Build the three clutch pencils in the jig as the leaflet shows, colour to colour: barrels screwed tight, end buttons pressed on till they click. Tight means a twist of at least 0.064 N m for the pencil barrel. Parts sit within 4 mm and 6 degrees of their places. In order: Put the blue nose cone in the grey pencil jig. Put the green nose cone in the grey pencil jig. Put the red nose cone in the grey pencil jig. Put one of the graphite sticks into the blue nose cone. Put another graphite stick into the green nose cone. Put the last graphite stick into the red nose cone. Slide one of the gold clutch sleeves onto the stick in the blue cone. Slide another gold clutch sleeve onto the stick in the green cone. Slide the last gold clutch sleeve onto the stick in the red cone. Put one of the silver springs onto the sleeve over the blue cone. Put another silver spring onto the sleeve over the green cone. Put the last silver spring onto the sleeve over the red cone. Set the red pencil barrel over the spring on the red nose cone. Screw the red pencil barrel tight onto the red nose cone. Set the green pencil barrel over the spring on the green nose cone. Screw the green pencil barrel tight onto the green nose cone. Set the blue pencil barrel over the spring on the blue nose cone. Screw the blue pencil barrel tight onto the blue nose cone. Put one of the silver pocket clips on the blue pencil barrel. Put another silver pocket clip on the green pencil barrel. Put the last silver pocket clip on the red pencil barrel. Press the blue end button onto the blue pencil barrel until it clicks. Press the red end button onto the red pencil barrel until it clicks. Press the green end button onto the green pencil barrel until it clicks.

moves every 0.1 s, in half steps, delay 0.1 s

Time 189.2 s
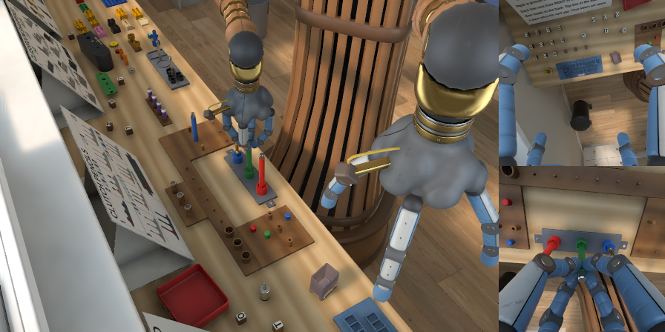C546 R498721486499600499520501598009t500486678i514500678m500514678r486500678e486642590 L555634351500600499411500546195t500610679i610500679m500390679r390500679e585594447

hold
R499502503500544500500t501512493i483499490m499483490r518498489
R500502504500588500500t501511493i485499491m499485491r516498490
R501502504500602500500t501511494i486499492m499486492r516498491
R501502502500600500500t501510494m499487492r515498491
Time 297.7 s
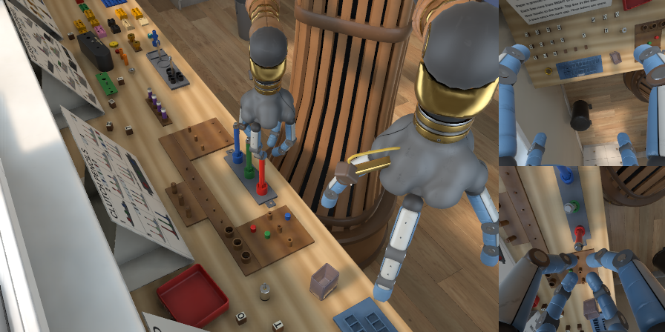C546 R513707466500600501586500450026t500477679i523500679m500523679r477500679e510642569 L555634351500600499411500546195t500610679i610500679m500390679r390500679e585593447

R542562437500534500500e524480429
R536564448497534499500
R529556463497532499500
R519546476497532499500
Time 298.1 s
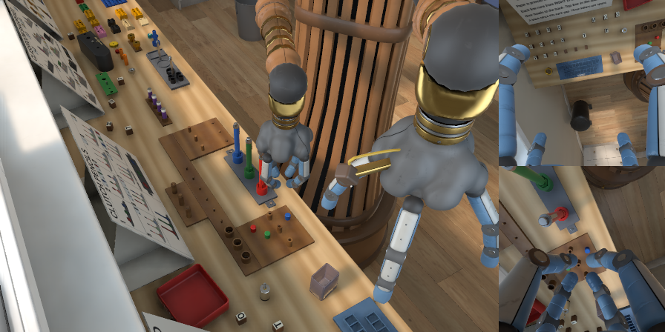C546 R523722450500600502568501427026t500477679i523500679m500523679r477500679e515637552 L555634351500600499411500546195t500610679i610500679m500390679r390500679e585594447

R510536488496534500500
R503524497498532501500
R500512500498518501500
R498502501497506499500
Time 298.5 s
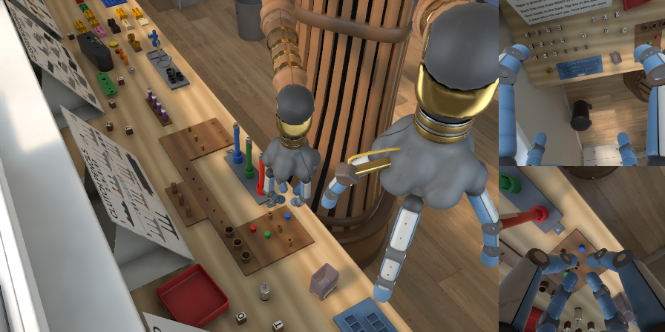C546 R525729447500600502550501414026t500477679i523500679m500523679r477500679e516636549 L555634351500600499411500546195t500610679i610500679m500390679r390500679e585594447

hold
hold
R499500503 L500498504
R499510503e501506491 L500508504e498502494
